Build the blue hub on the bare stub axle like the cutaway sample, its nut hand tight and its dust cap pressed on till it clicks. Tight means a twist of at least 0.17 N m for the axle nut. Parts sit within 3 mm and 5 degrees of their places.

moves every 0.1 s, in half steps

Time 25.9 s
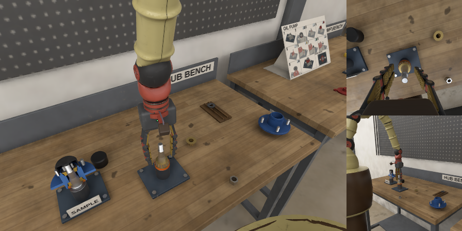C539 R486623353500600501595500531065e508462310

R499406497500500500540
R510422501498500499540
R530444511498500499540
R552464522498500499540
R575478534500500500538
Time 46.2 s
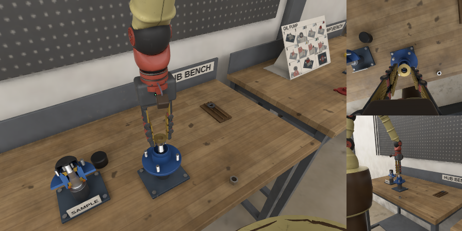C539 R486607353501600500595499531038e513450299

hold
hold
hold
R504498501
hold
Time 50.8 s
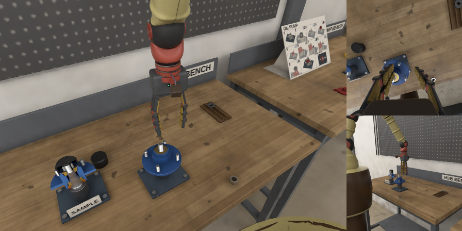C539 R495609369500600500597500526063e516455308

R556512589500516500500
R554514588503518499500
R552514588503522499500
R554516588503524499500
R557518591503524499500
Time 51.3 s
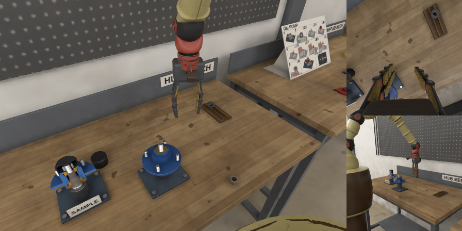C539 R509614394500600500600500507063e523465323

R557520593503524499500
R554520595503526499500
R553524590502526501500
R555528586502524501500
R551530583503522499500
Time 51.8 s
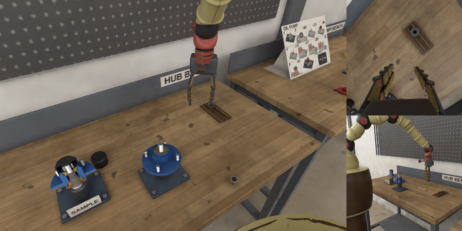C539 R524621420500600499599500483063e531482338

R548530580503522499500
R548530582503520499500
R547534584503516499500
R544540579504510499500
R540544567504508499500
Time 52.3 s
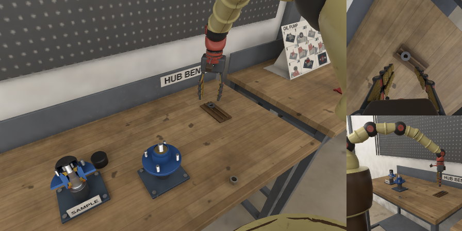C539 R536631441500600499595500469063e538506351

R529542547
R517536526
R505524510
R498514499
R497506497
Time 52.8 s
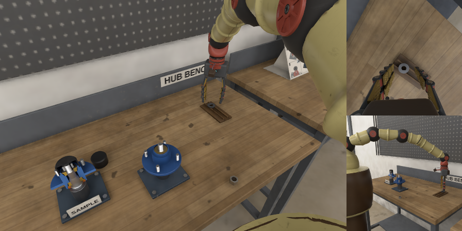C539 R541640449500600500595500467063e540520355

hold
hold
hold
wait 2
R496494492
R494494492
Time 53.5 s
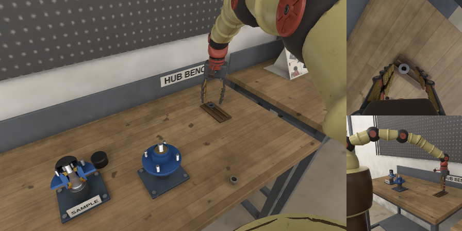C539 R540641449500600500595500468063e540520354

hold
R497494495
hold
hold
R499510496500500500486
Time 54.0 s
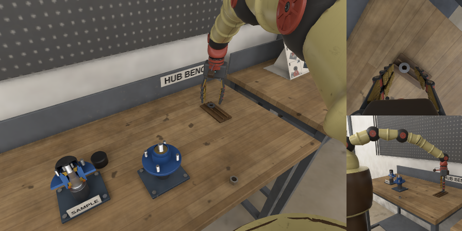C539 R540641449500600500595500468063e540520354

R500522494
R499524491
R497514495
R497504497
hold
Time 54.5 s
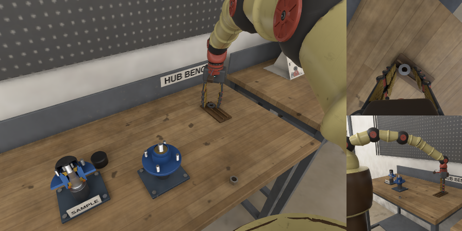C539 R540646448500600500595500467049e540524355

R499498496500500500474
hold
hold
hold
hold
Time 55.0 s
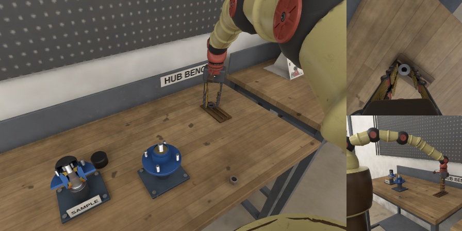C539 R540646448500600500595500468037e540524355

hold
hold
hold
R495478490500496500500
R489458482500488500500
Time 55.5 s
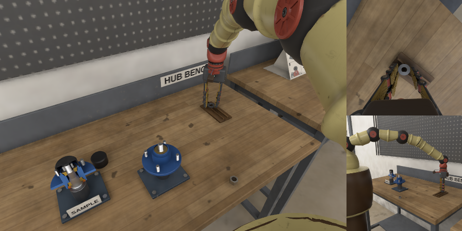C539 R539644447500600500595500470036e540523355

R475438467500476500500
R464436442500462500500
R454436425500450500500
R451438415498442499500
R453446416498434499500
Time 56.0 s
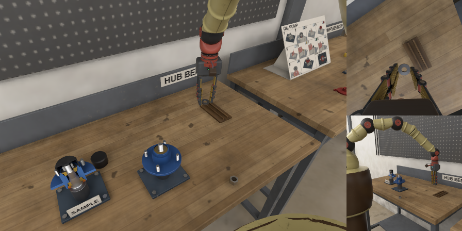C539 R528628430500600502599499513036e535496346

R459452418496430499500
R459456416496426499500
R457458415497426501500
R455460415497426501500
R453462416498424499500
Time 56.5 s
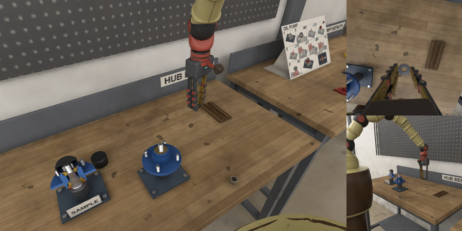C539 R518618409500600501573499569036e529475332

R450466417498424499500
R450468419498426499500
R449472417498426499500
R449476417497424501500
R450476413497426501500
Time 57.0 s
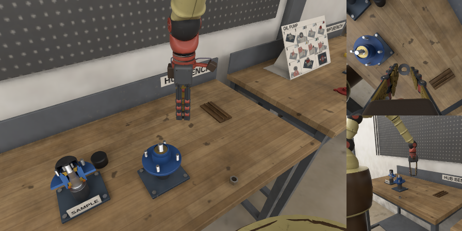C539 R503610384500600501503499600036e522462318

R450474411498428499500
R452476405498432499500
R452476407497436501500
R454480412497446501500
R459488422497456501500
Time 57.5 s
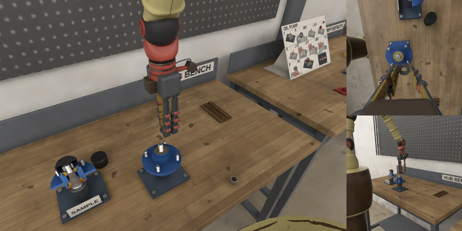C539 R491605361500600501450499587036e516452302

R468500442497470501500
R479510460497484501500
R491516481499494502500
R499514496
R503506499
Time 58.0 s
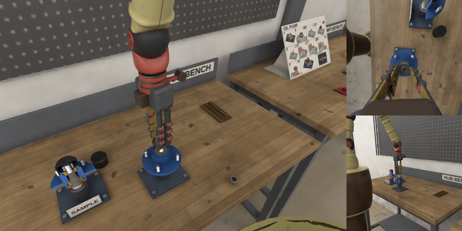C539 R486608352499600500438500578036e513451299

hold
hold
R503496499
hold
hold
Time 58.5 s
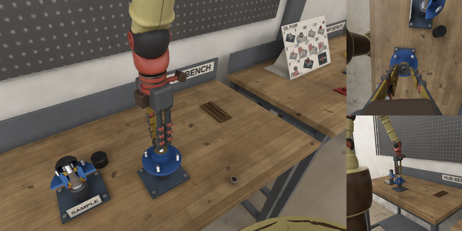C539 R486608352499600500438499578036e513452299

R504496501
R508498502
hold
hold
hold
hold
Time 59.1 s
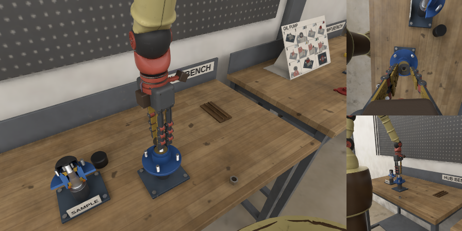C539 R487609353499600500438499578036e513452300

R504500499
R506506500
R506508500
R504508499500502500500
R503508499
